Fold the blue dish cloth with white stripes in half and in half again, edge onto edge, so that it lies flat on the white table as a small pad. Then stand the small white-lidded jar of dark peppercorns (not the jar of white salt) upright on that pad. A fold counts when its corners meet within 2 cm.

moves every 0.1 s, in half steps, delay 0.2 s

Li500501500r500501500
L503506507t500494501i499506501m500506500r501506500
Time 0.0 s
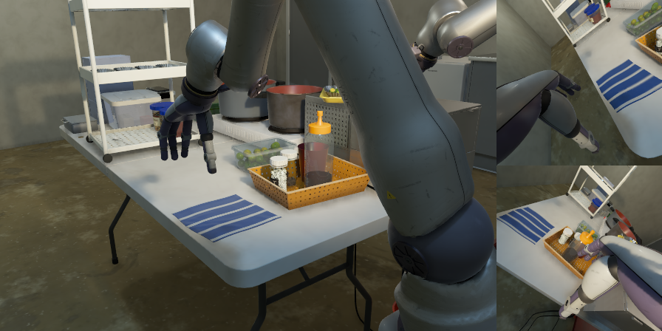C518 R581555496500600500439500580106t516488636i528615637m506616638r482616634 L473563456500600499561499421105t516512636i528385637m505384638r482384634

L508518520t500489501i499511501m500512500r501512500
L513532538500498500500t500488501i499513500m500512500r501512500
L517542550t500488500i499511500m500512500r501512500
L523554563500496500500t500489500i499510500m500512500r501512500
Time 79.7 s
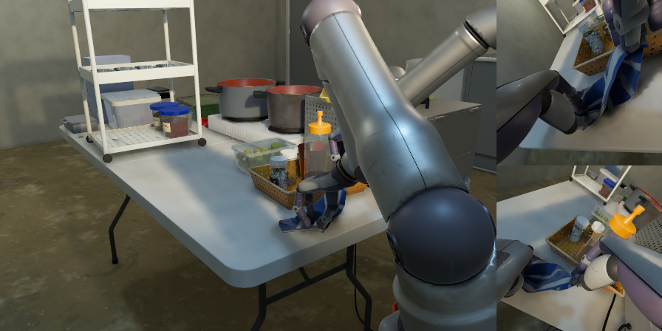C518 R560591510493599486443508582000t517542638i523555638m506553638r488553634 L539614486492599506581510442012t516468637i523442639m506437638r488444634

Lt500495500m500506500
Lt500498500i500501500
Lt501489497i499507497m500503498
Lt502479492i499513494m500506496
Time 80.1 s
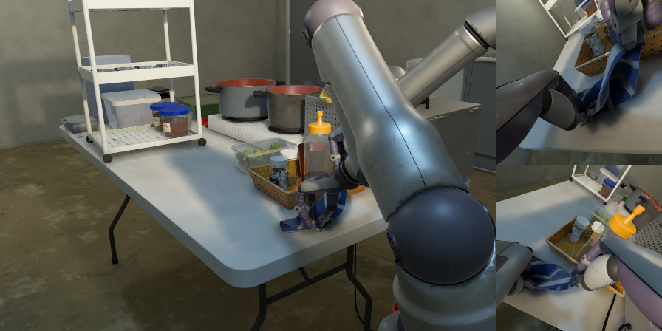C518 R560591510493599486443508582000t517542638i523555638m506553638r488553634 L539614486489599509580514442001t516462637i523445638m506444638r488447633

L498502499t503472489i499518492m500508495
L498488499498498499500
L496476499498500496500
L493468500498502496500
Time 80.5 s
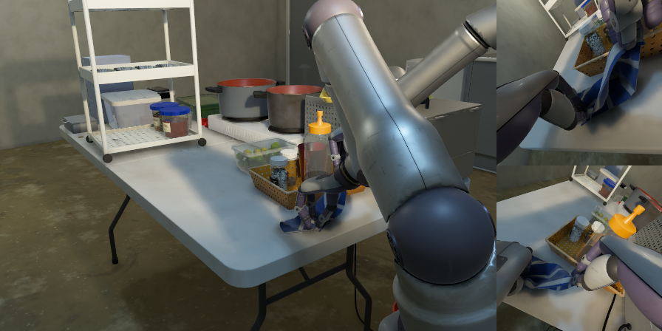C518 R560591510493599486443508582000t517542638i523555638m505553638r488553634 L539614486489599508581514442000t516460636i523444638m505445638r488447633

L484466499498504496500
L475464498497508493500
L468464498497512491500
L469464499498512492500
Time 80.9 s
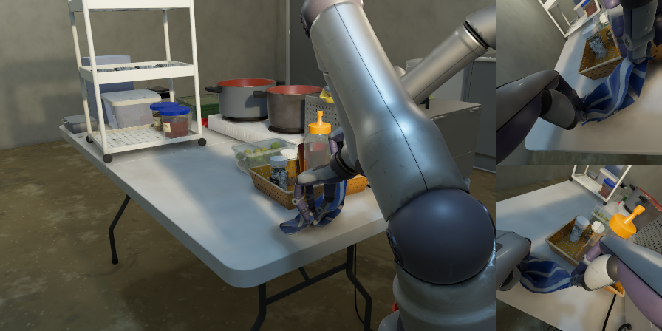C518 R560591510493599486443508582000t517542638i523555638m505553638r488553634 L537608486492599507580511441000t516460637i523444638m506445638r488447633

L475472498499508494500
L482480498499506494500
L488488499
hold
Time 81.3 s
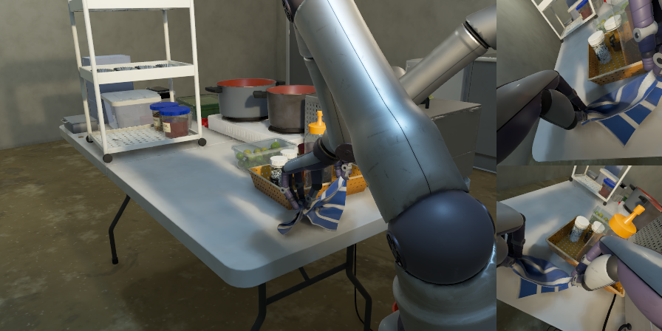C518 R560591510493599486443508582000t517542638i523555638m505553638r488553634 L531601485498600506576505435000t516460637i523444638m506445638r488447633

hold
hold
hold
R493490496 L494492494500502500500
R488480489 L489482488
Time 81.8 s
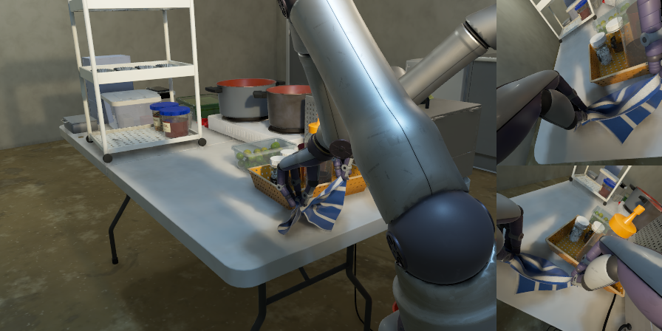C518 R560591510493599486443508582000t517542638i523555638m505553638r488553634 L529599485500600505575504434000t516460637i523444638m505445638r488447633

R482470483502500501500 L482472483498504499500
R482466481503500499500 L479466481498506499500
R478462478503498499500 L474460478500506500500
R477458477503498499500 L475458476500506500500
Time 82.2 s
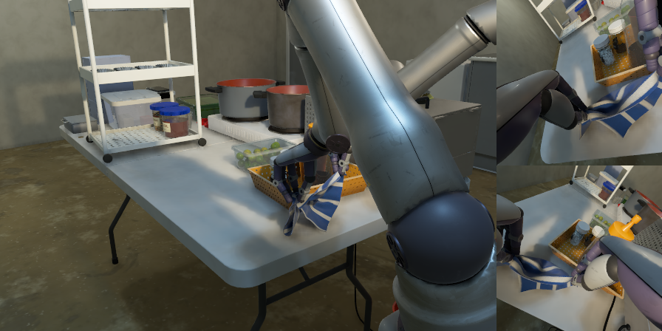C518 R557586508493599487443507582000t517542638i523555638m505553638r488553634 L527595483500600505573503432000t516460637i523444638m506445638r488447633

R476458474504498501500 L473458475498506499500
R475458473504498501500 L472460474499506497500
R471462471503498499500 L468464472501506498500
R468466469503498499500 L466466468500506500500
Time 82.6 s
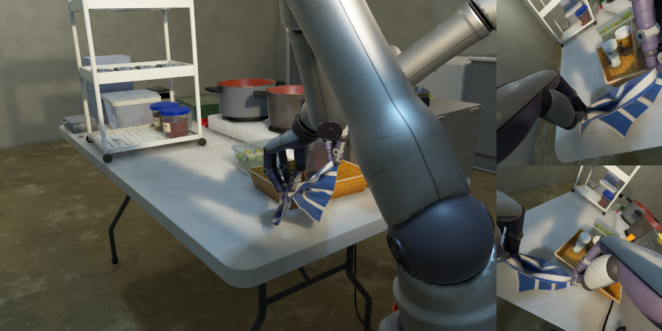C518 R552577502493599490442504581000t517542638i523555638m506553638r488553634 L521586477501600504570503429000t516460637i523444638m505445638r488447633

R466472468506500499500 L465472467498508499500
R463474465507498500500 L461478464498510499500
R462482463 L460484463498510499500
R464486461504498501500 L460486463498508499500
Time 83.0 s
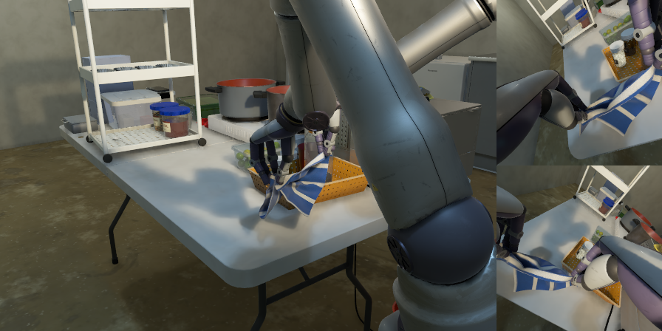C518 R545569496494600493441502581000t517542638i523555638m505553638r488553634 L514579470502600504566502425000t516460637i523444638m505445638r488447633

R462488463507498500500 L460488463500508500500
R466490465 L463490465500508500500
R468492469504498501500 L466492468499508497500
R473492475 L472494474499506497500
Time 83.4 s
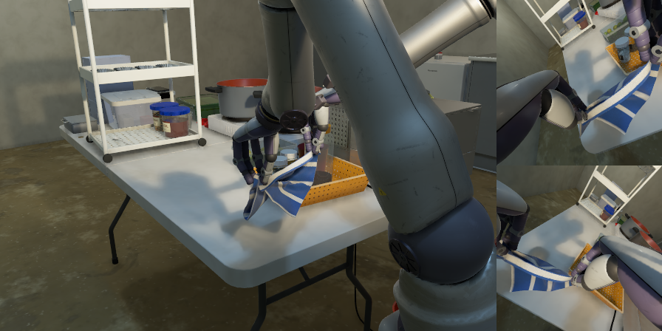C518 R537566488494600497440498580000t517542638i523555638m505553638r488553634 L505576462503600504561501421000t516460637i523444638m506445638r488447633

R479494481503498499500 L479494481500504500500
R486496486 L485496487500504500500
R493498493 L491498492
hold
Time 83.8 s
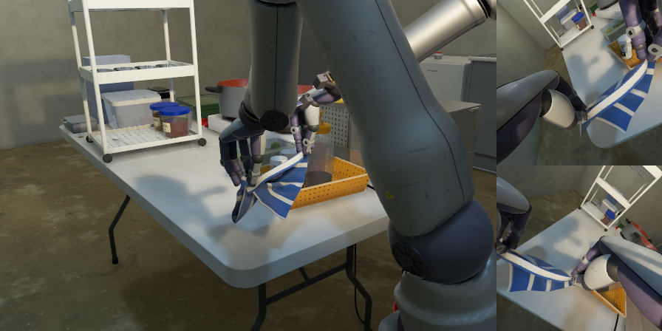C518 R531565483494600500439496579000t517542638i523555638m506553638r488553634 L500574457504600504557501418000t516460637i523444638m506445638r488447633

hold
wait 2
R500498500 L501500503
R499494502 L499502504
R497488505 L500504507501498498500
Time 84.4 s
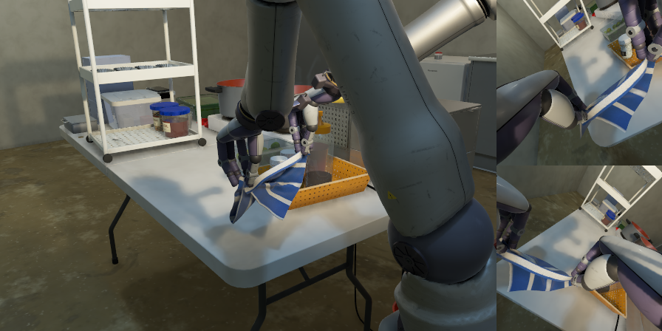C518 R530564482494600500439496579000t517542638i523555638m505553638r488553634 L499574456504600504557500418000t516460637i523444638m505445638r488447633

R494484508501500498500 L501504510502498497500
R492480509 L500506514502500497500
R491476511501500498500 L501506517504498498500
R488472514502500497500 L504508519505498496500
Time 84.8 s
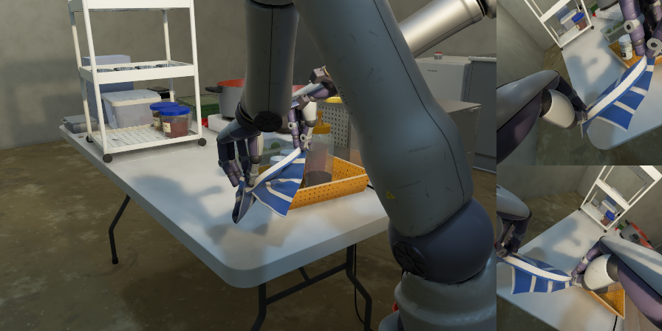C518 R530562483494600500439496579000t517542638i523555638m506553638r488553634 L499575458506600505558500418000t516460637i523444638m505445638r488447633

R488468514 L508508524503498495500
R488468514502500497500 L512508529503498495500
R489470512 L518508531505498496500
R488472511501500498500 L518508531505496496500
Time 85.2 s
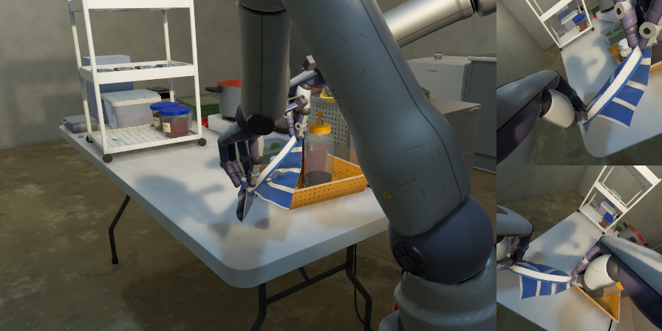C518 R527555486496600501439497579000t517542638i523555638m506553638r488553634 L500577463509599507559501419000t516460637i523444638m505445638r488447633

R491472513501500498500 L520506531503498495500
R492478512 L517506528503498495500
R493482507501500498500 L516506523
R494486506 L510502517503500499500
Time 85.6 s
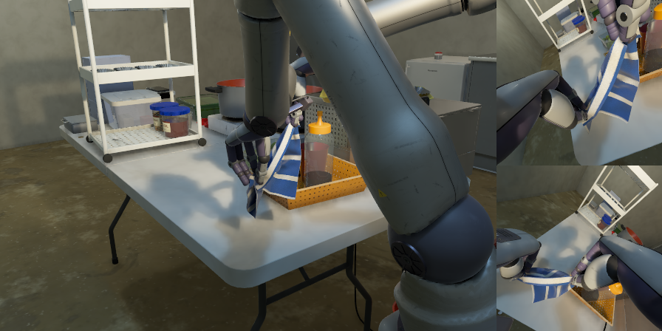C518 R525549489497600502439497579000t517542638i523555638m506553638r488553634 L504578470512599510560501420000t516460637i523444638m505445638r488447633

R498492503 L506502509503500499500
R499498502
L502500501
hold
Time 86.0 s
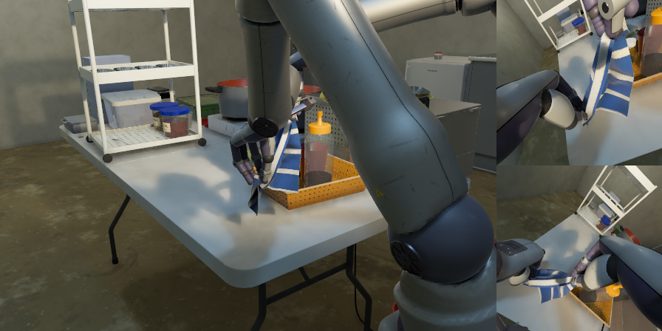C518 R524547490498600502439497579000t517542638i523555638m506553638r488553634 L507579473513598512561502421000t516460637i523444638m506445638r488447633

hold
hold
Lt503474490i499518492m500507496r500499501
Lt502487495i500505498m500497499r499490502
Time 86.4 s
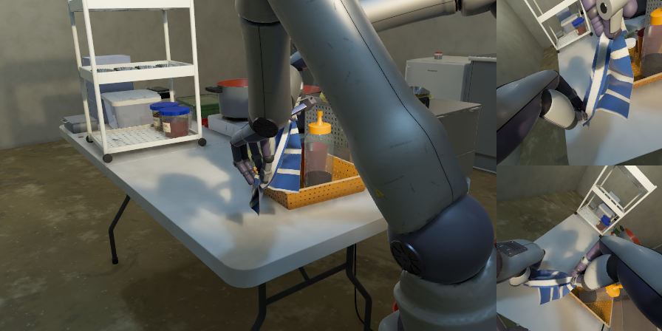C518 R524547490498600502439497579000t517542638i523555638m506553638r488553634 L507579473513598512561502421000t516460637i523444638m505445638r488447633

Lt500510500i502482502m500479501r498475502
Lt500523500i503470500m500474501r497472501
Lt500528501i503471499m500474500r498476499
Lt500517500i502484498m500487499r499488498
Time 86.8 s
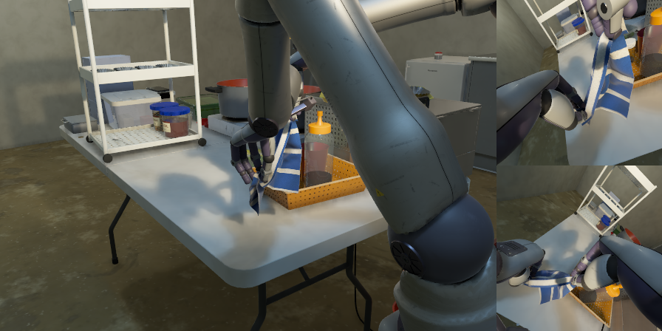C518 R524547490498600502439497579000t517542638i523555638m505553638r488553634 L507579473513598512561502421012t517462636i524435640m505433639r487430636

Lt500506500m500493499
hold
Lm500499500r500499500
Li500501500
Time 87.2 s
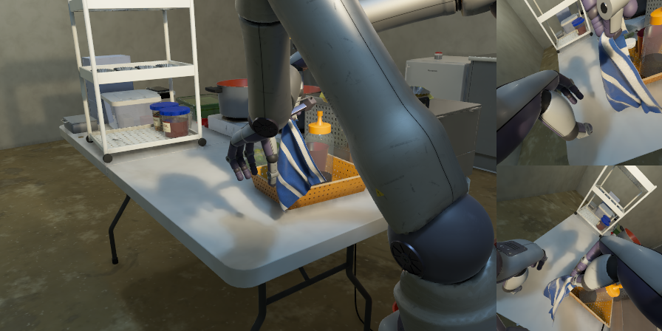C518 R524547490498600502439497579000t517542638i523555638m506553638r488553634 L507579473513598512561502421055t517485637i526413638m506413638r485413634

hold
hold
hold
L500504500
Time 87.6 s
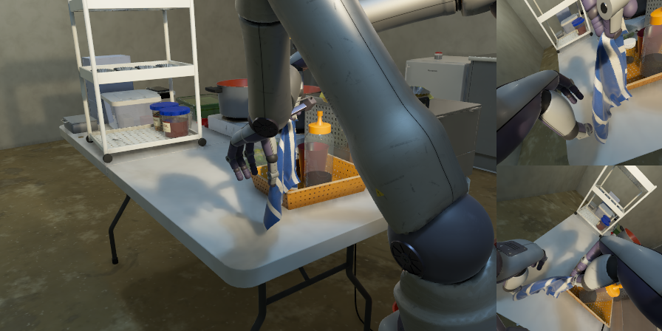C518 R524547490498600502439497579000t517542638i523555638m506553638r488553634 L507579473513598512561502421055t517485637i526413638m506413638r485412634

L502508501
L502510501
L502514501
L502516504
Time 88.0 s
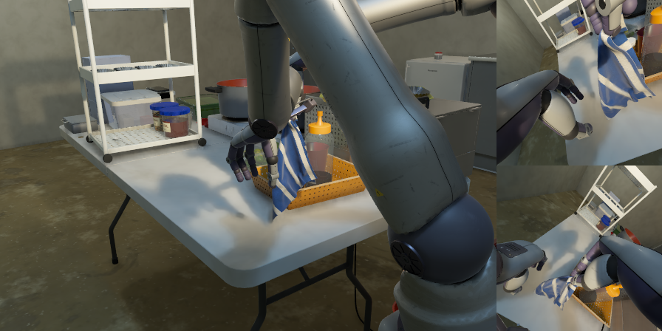C518 R524547490498600502439497579000t517542638i523555638m506553638r488553634 L507580473513598512561502421055t517485637i526413638m505413638r485412634

L502514504
L502512501
L502510501
L502508501
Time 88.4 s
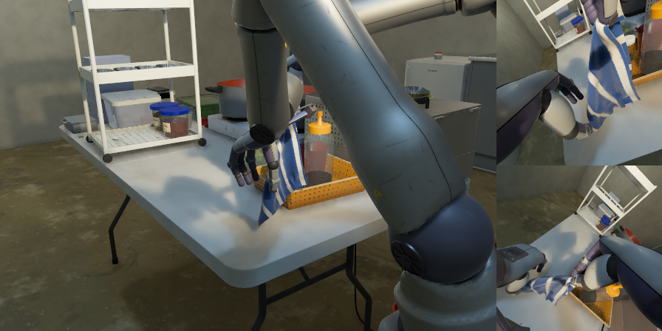C518 R524547490498600502439497579000t517542638i523555638m505553638r488553634 L507583474513598512561502421055t517485637i526413638m506413638r485412634

hold
hold
hold
hold
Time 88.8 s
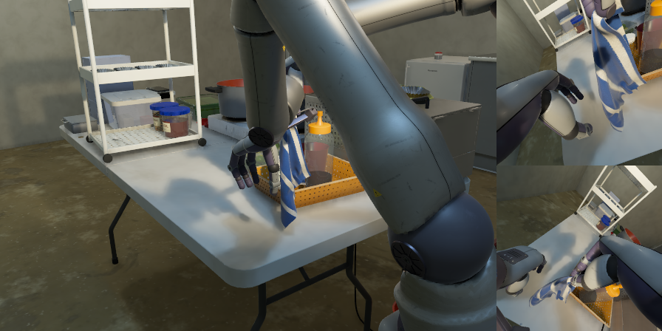C518 R524547490498600502439497579000t517542638i523555638m506553638r488553634 L507585474513598512561502421055t517485637i526413638m505413638r485412634

hold
hold
hold
hold
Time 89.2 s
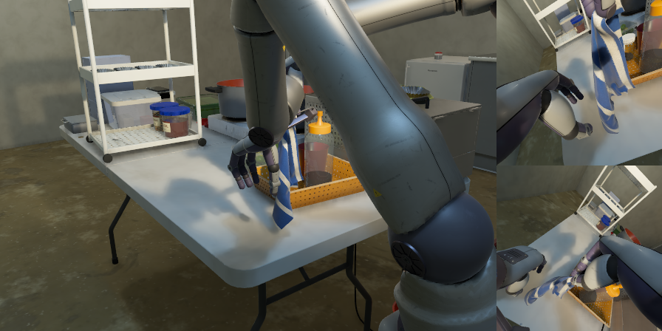C518 R524547490498600502439497579000t517542638i523555638m505553638r488553634 L507585474513598512561502421055t517485637i526413638m505413638r485412634

hold
hold
hold
hold
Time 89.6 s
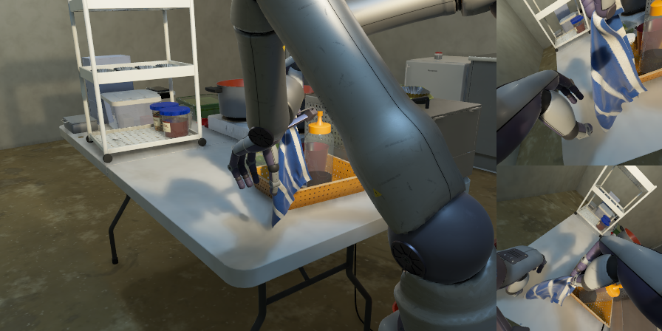C518 R524547490498600502439497579000t517542638i523555638m505553638r488553634 L507585474513598512561502421055t517485637i526413638m505413638r485412634

hold
hold
hold
hold
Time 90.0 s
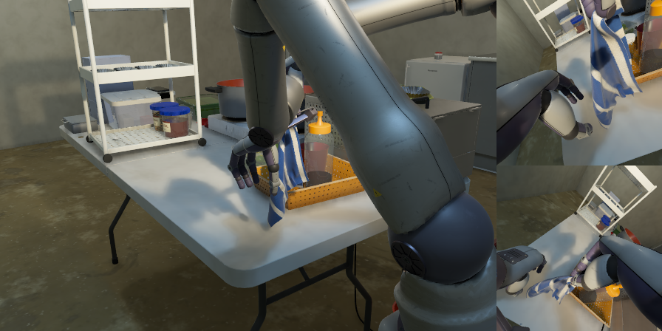C518 R524547490498600502439497579000t517542638i523555638m505553638r488553634 L507585474513598512561502421055t517485637i526413638m506413638r485412634

hold
hold
hold
hold
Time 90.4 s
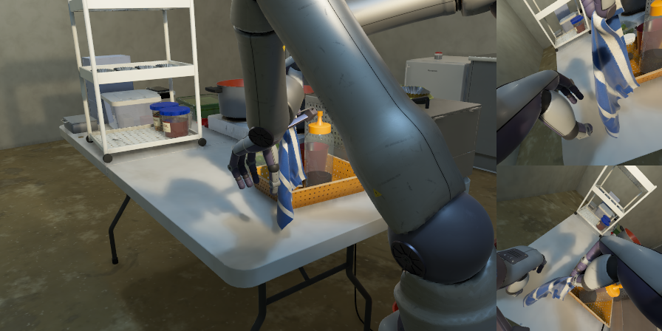C518 R524547490498600502439497579000t517542638i523555638m505553638r488553634 L507585474513598512561502421055t517485637i526413638m506413638r485412634

hold
hold
hold
hold
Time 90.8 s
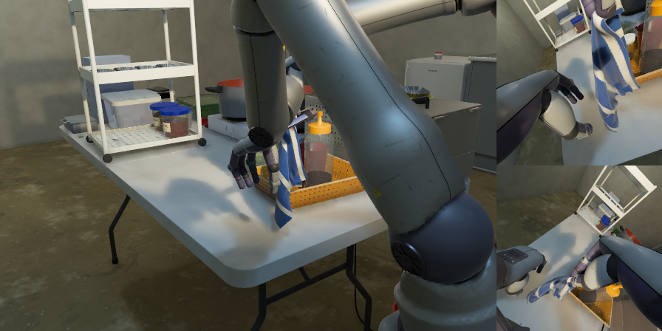C518 R524547490498600502439497579000t517542638i523555638m505553638r488553634 L507585474513598512561502421055t517485637i526413638m506413638r485412634

hold
hold
hold
hold
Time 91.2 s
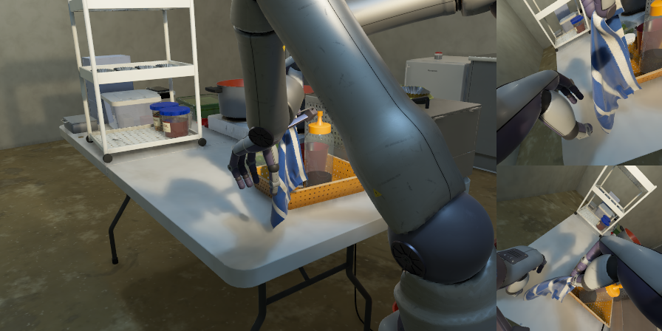C518 R524547490498600502439497579000t517542638i523555638m505553638r488553634 L507585474513598512561502421055t517485637i526413638m506413638r485412634

hold
hold
hold
hold
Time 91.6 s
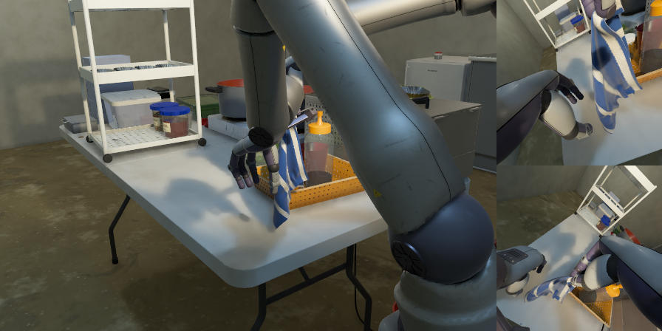C518 R524547490498600502439497579000t517542638i523555638m505553638r488553634 L507585474513598512561502421055t517485637i526413638m505413638r485412634

hold
hold
hold
hold
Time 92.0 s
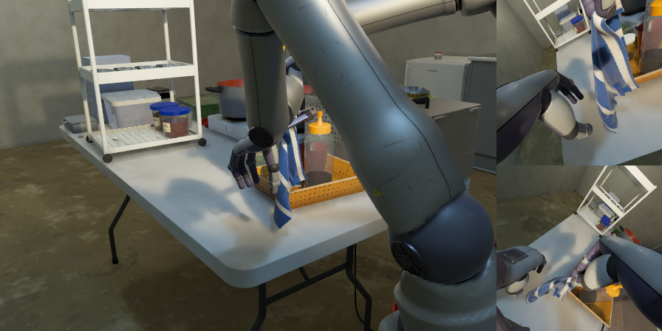C518 R524547490498600502439497579000t517542638i523555638m505553638r488553634 L507585474513598512561502421055t517485637i526413638m506413638r485412634

hold
hold
hold
hold
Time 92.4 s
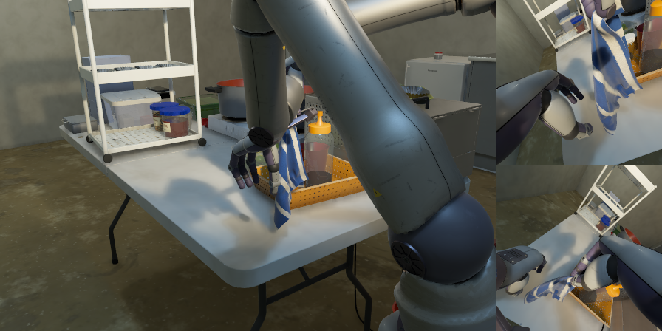C518 R524547490498600502439497579000t517542638i523555638m505553638r488553634 L507585474513598512561502421055t517485637i526413638m505413638r485412634

hold
hold
hold
hold
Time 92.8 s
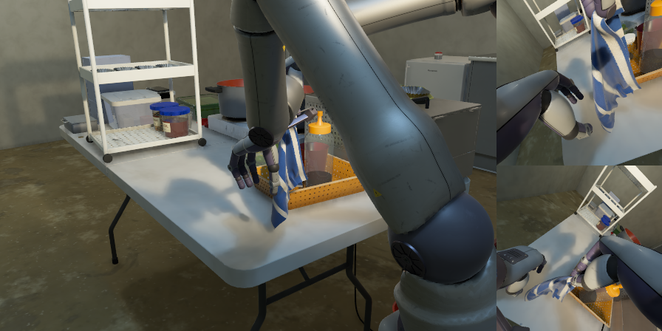C518 R524547490498600502439497579000t517542638i523555638m506553638r488553634 L507585474513598512561502421055t517485637i526413638m505413638r485412634

hold
hold
hold
hold
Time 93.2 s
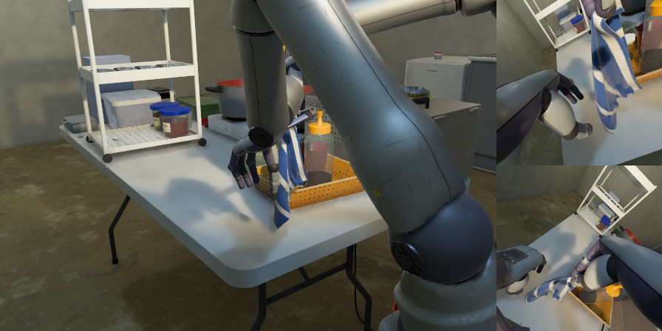C518 R524547490498600502439497579000t517542638i523555638m505553638r488553634 L507585474513598512561502421055t517485637i526413638m505413638r485412634

hold
hold
hold
hold
hold
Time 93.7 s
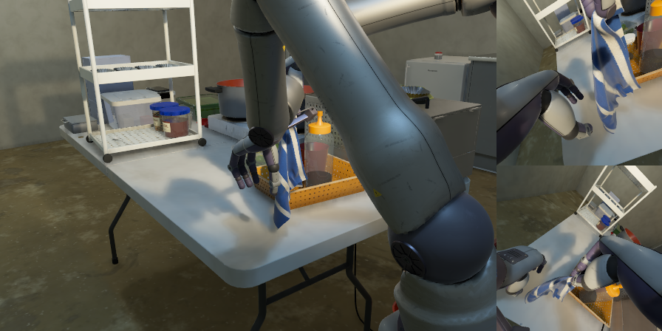C518 R524547490498600502439497579000t517542638i523555638m506553638r488553634 L507585474513598512561502421055t517485637i526413638m505413638r485412634

hold
hold
hold
hold
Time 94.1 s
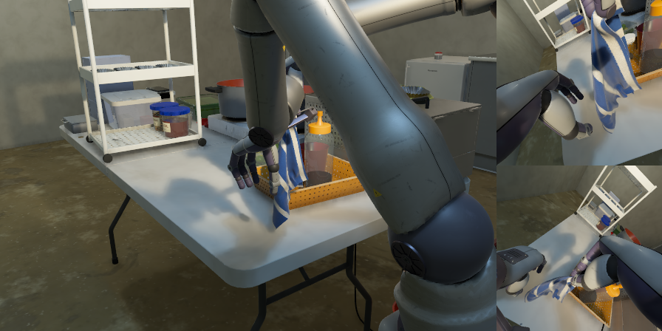C518 R524547490498600502439497579000t517542638i523555638m505553638r488553634 L507585474513598512561502421055t517485637i526413638m506413638r485412634

hold
hold
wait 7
R500500500500498500500 L495500497498500499500t500496500i500503500m500503500r500504500
R498500499500496500500 L489500495497500501500t500495500i500505500m500505500r500505500
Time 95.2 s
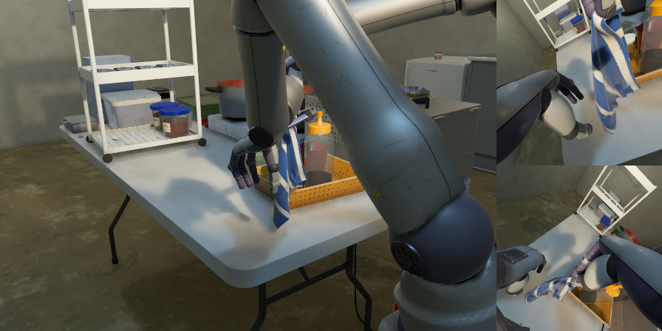C518 R524547490498600502439497579000t517542638i523555638m506553638r488553634 L507585474513598512561502421055t517485637i526413638m505413638r485412634

R495500497500494500500 L478500490496498502500t500495500i500505500m500505500r500505500
R494502494502490501500 L468502486494498501500i500502500m500501500
R493502493502486501500 L457502481493498503500t500489498i500506499m500503499
R491502492502482501500 L452500478493498503500t500498500i500502500m500501500
